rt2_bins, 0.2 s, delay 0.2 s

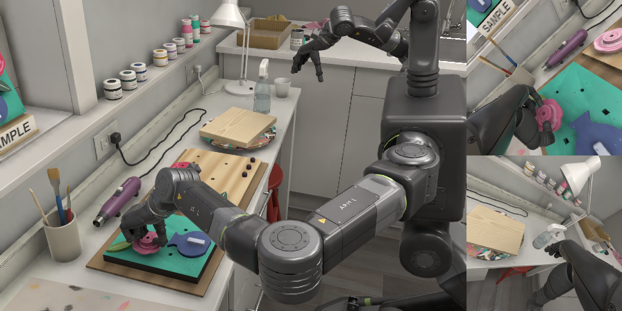R 390 -446 984, 0 1 -100, 88 -48 0, 96, tips 15 -12 123, 21 106 124, 4 106 125, -13 107 122, -28 104 102. L 581 338 816, -1 0 -100, -100 5 1, 18, tips 17 -24 107, 18 -68 108, 7 -45 63, -11 -43 56, -22 -42 51. Base. Camera 129 1005 1500, 30 -81 -50, -94 -34 1

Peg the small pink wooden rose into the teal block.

0 128 128 128 128 128 128 0 128 128 128 128 128 128 128 128 128 128 128 128 128 128 128 128 127 128 128 128 128 248 128 128 128 128 128 128 128 128 128 128 128 128 128 128 128 128 128 128
